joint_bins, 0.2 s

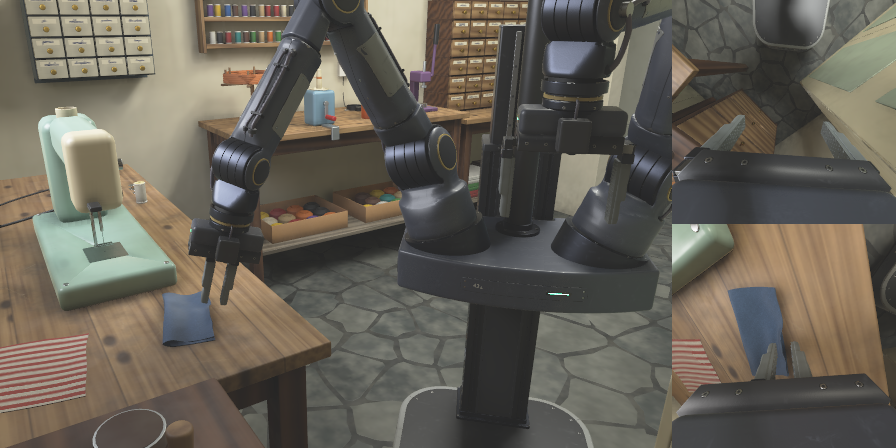R joints 23 20 -18 108 -31 29 -43, 372 -503 40, 12 -23 -97, -45 86 -25, 20. L joints -39 33 -5 78 -14 81 39, 446 -7 249, 0 0 -100, 0 100 0, 110. Torso joints 423. Camera 1128 -122 463, -91 -21 -34, -23 97 0

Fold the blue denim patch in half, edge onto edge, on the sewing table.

128 113 136 128 139 153 118 138 128 128 128 128 128 128 128 255 128
